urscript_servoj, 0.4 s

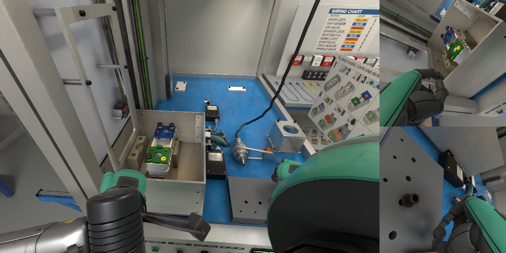R joints -32 16 57 103 69 -66 -86, 211 -584 867, 16 -33 -93, 90 44 0, 9, tips 15 29 124, 16 63 125, 6 44 65, -10 42 59, -22 41 53. L joints 81 15 -91 130 34 -103 69, 319 -62 1073, 26 25 -93, -83 55 -9, 0, tips 33 -78 95, 29 -110 121, 5 -40 64, -10 -37 59, -22 -38 54. Torso joints 365. Base. Head -36 36. Camera 82 -50 1438, 65 -47 -60, -58 -81 2
servoj([-0.5640, 0.2853, 0.9983, 1.7924, 1.2008, -1.1508, -1.4968]) # right
rq_move(231) # right
set_thumb([0.015, 0.029, 0.124]) # right
set_index([0.016, 0.063, 0.125]) # right
set_middle([0.006, 0.044, 0.065]) # right
set_ring([-0.010, 0.042, 0.059]) # right
set_little([-0.022, 0.041, 0.053]) # right
servoj([1.4062, 0.2594, -1.5882, 2.2762, 0.5863, -1.8031, 1.1961]) # left
rq_move(255) # left
set_thumb([0.033, -0.078, 0.095]) # left
set_index([0.029, -0.110, 0.121]) # left
set_middle([0.005, -0.040, 0.064]) # left
set_ring([-0.010, -0.037, 0.059]) # left
set_little([-0.022, -0.038, 0.054]) # left
set_torso([0.365])
set_base([0.000, 0.000, 0.0000])
set_head([-0.6209, 0.6202])

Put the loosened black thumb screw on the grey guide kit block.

servoj([-0.5693, 0.2572, 0.9846, 1.7952, 1.1959, -1.1308, -1.5172]) # right
rq_move(255) # right
set_thumb([0.016, 0.035, 0.123]) # right
set_index([0.016, 0.057, 0.124]) # right
servoj([1.4063, 0.2601, -1.5880, 2.2772, 0.5862, -1.8033, 1.1963]) # left
set_index([0.029, -0.109, 0.121]) # left
set_ring([-0.009, -0.038, 0.060]) # left
